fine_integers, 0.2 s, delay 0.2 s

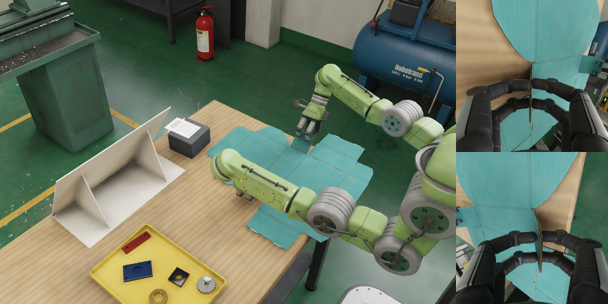R 571 -187 40, -4 54 -84, 3 -84 -54, 1, tips 18 0 123, 18 17 126, -18 17 127, -18 1 126. L 575 103 41, -2 -60 -80, 1 -80 60, 0, tips 19 5 129, 18 -10 123, -18 -9 130, -18 6 130. Base. Camera 74 871 1018, 47 -57 -67, -77 -63 0
57102,-18689,3960,-25739,-560,385,115,1841,-43,12349,1842,1672,12613,-1842,1678,12698,-1842,126,12550,57466,10291,4061,24963,80,-263,0,1852,499,12908,1842,-1044,12294,-1842,-883,13028,-1842,556,12966,0,0,0

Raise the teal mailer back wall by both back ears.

56267,-15324,4398,-24770,-562,355,0,1842,-40,12355,1842,685,12052,-1842,554,12035,-1842,1549,11641,57594,13182,4090,24815,-96,-154,0,1851,-118,12484,1842,-573,11900,-1842,1413,11373,-1842,-1405,11519,5,-6,-2
